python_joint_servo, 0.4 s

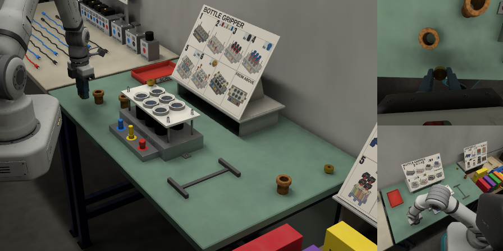R joints -74 46 110 1 24 37, 199 480 889, 0 0 -100, 59 -81 0, 28. Torso joints 613. Base. Camera 451 -1243 1731, 7 86 -50, 100 -8 1
arm.servo_j([-1.288, 0.802, 1.917, 0.010, 0.424, 0.645])
arm.gripper.move(0.028)
torso.move(0.613)
base.move(0.000, 0.000, 0.000)

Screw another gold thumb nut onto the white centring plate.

arm.servo_j([-1.271, 0.755, 1.931, 0.007, 0.458, 0.361])
arm.gripper.move(0.000)
